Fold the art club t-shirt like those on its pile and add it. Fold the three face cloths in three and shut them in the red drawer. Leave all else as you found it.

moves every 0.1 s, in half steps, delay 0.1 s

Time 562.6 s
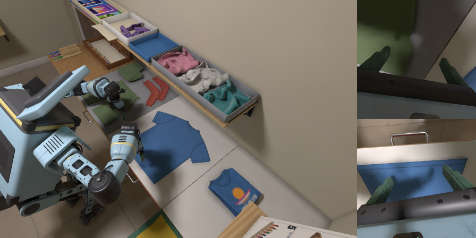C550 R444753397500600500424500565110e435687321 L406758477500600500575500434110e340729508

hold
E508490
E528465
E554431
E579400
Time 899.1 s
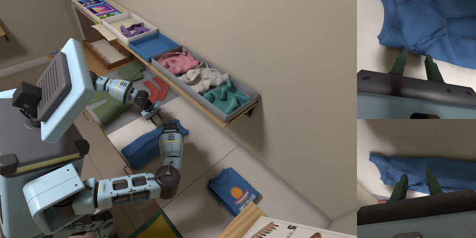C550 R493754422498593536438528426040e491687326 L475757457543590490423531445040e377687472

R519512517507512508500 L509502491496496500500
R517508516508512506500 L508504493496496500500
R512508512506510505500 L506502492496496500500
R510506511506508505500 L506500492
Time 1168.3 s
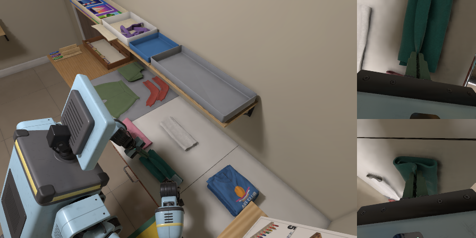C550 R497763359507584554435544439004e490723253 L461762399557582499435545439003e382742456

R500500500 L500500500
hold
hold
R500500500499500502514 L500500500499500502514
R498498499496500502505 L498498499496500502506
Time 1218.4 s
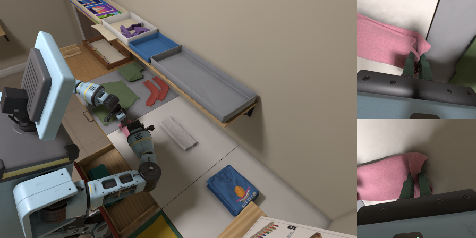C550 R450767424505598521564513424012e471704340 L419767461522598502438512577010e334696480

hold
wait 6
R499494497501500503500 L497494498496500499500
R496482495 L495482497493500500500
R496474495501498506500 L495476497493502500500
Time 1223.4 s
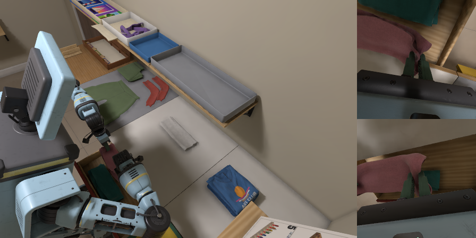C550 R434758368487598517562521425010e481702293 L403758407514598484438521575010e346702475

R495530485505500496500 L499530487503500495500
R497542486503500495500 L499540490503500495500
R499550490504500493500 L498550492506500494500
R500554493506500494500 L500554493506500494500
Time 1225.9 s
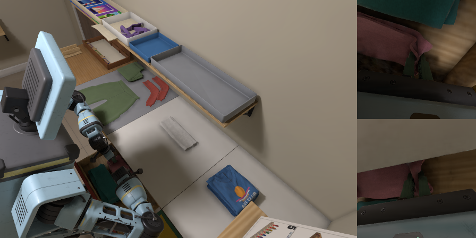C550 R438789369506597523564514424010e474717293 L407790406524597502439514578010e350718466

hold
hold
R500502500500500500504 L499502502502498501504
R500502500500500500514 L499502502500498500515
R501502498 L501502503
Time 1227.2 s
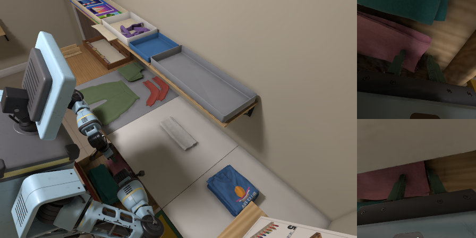C550 R441789365506597523564514424053e474715289 L405789410524597502438514577053e347717468

R509494489499500502500 L491496511
R505484489 L491486506499500502500
R501472491498500503500 L491474503498500503500
R499464490 L491464503498500503500
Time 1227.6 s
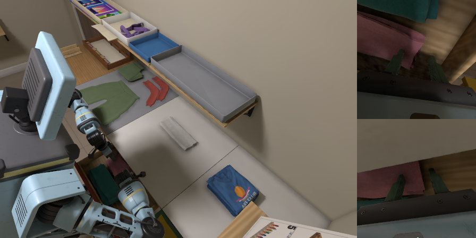C550 R442787363505597522564514424054e475713287 L403787411523597501438514577054e344716470

R499460490498500503500 L494460501496500502500
R499458490497500505500 L497456498495500504500
R501458491493498507494 L499456494495500508494
R502454494493498507500 L503454492493502510500
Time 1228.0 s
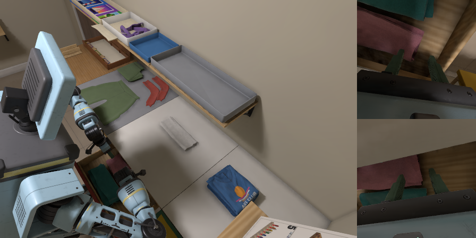C550 R442778361502598519564514424053e477708284 L401778411520598498438514577054e344711472

R501452496493500507500 L505452492495502508500
R499454497493500507500 L505456489493500507500
R500458500495500508500 L505460489494500506500
R500466500496500507500 L505466492497500505500
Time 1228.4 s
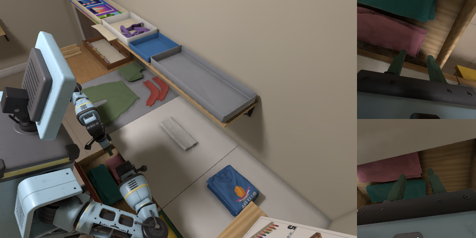C550 R442767360495599514563514424048e479702284 L402767409514599493437514577048e348706474

R500476500 L504474493497500505500
R500488500499500502500 L502486497
hold
hold
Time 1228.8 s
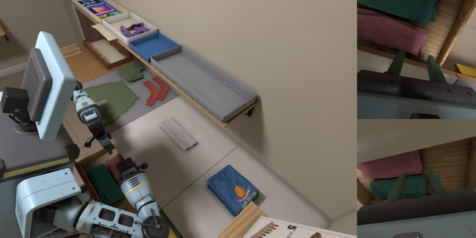C550 R442764360494599513563514423048e480700285 L403764408512599492437514576048e349704474

R509494508 L512494508501500498504
R520488518501500498500 L525486514502500497500
R530480524503500495500 L533480519503500495497
R535476530504500493500 L538478522503500495500
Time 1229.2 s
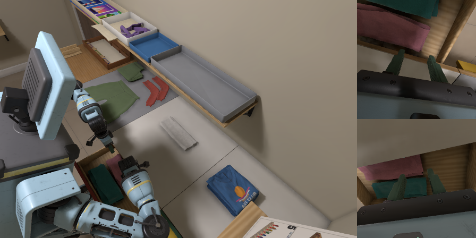C550 R445762363495599514563514423048e480700285 L406762410513599493437514577052e350703474

R545472537504500493500e510478518 L547474531506502494500
R555472543504500493500 L554472535506500494500
R559480546507500493500 L560476539505500492500
R557490544507500493500 L561486538505500492500e517480499
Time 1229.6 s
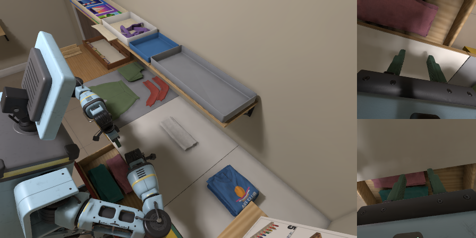C550 R455756371500599517564513424048e482696289 L417756417517598497438514577049e353698474

R557496544507500493500 L562492541507500493500
R559498546505500492500 L561498542507500493500
R559500546507500490500 L561500542505500492500
R558500547507500490500 L560500544505498492500
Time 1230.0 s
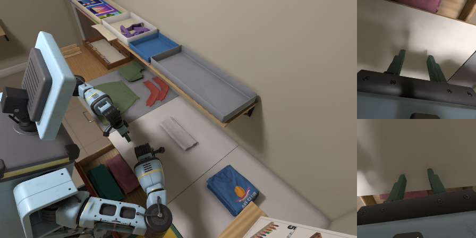C550 R468755381505598522564513425048e483695294 L430755426523597501439514578049e357695474

R556500546507502493500 L560498544508498491500
R557500544507502493500 L560500544508500491500
R560500544505500492500 L561502542507500493500
R561498545505500492500e502494530 L560502539507498493500
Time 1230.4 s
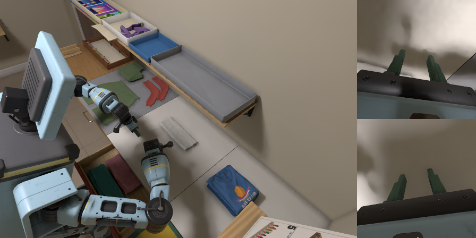C550 R480756391511596526565513425048e483696299 L443755435528596506439513578049e361695472

R560498547508500491500e501494532 L562500543507498493500
R559500546508502491500 L564500544505500492500
R559504546505502492500 L561502545507500490500
R560504547505500492500 L563506546508498491500
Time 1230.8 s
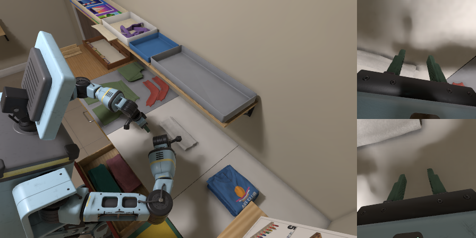C550 R493755401517594530565513425048e483695306 L457755445533594511439513579049e367694468

R560504547507500490500 L563508546507498493500
R563502546508502491500 L566508545505500492500
R561504545507502493500 L565508547507500490500
R560508544505500492500 L563508546508500491500
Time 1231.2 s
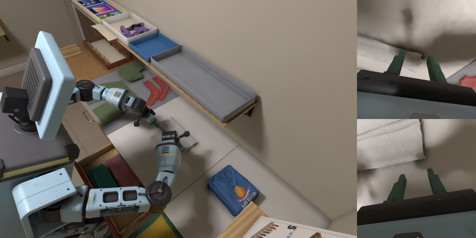C550 R507756411523591535565512425048e482696315 L471757455539591515440512579049e374695463

R555510541505500492500 L554508542507500493500
R549508535504500493500 L548508536506498494500
R537506527503502495500 L536506529503498495500
R526502522505502496500 L526504519502500497500
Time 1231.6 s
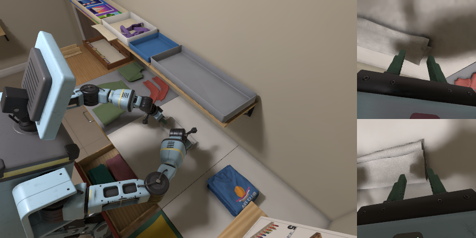C550 R519758420527589537566511425048e479698327 L483758464543588520440512579049e383696453

R514500512 L512502510
L503502502501500498500
L500500500
hold
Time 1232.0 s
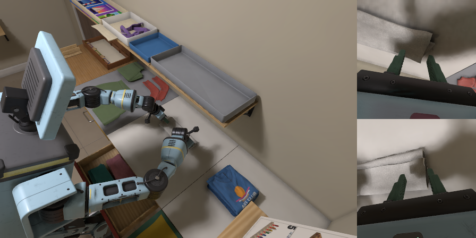C550 R521758421528588539566512425048e478698329 L485759466544588520440512579049e385697451

hold
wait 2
L503498499
hold
hold
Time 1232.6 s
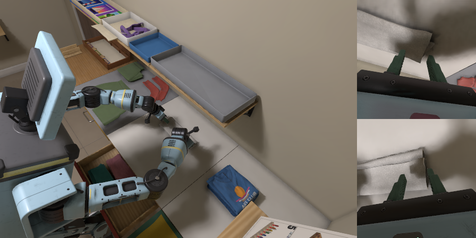C550 R521758421528588539566512425048e478698329 L485759466544588520440512579049e385697451

hold
R500502500
R502506501 L501506503
R502510501 L499510504
R501510503 L501510506
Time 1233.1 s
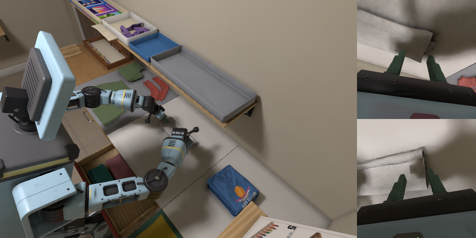C550 R521759421528588539566512425048e478698329 L485759466544588520440512579049e385697451

R502510501 L501510506
R503512502 L502510504
R503512502 L501510506
R503510502 L501510506
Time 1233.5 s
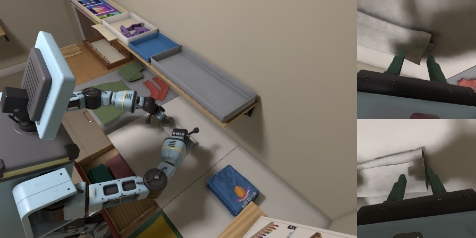C550 R522761422528588539565512425048e477699330 L485761467544588520440512579049e386698450

R503510502 L499510504
R503510502 L501510503
R502510501 L501510506
R504510501 L501510506
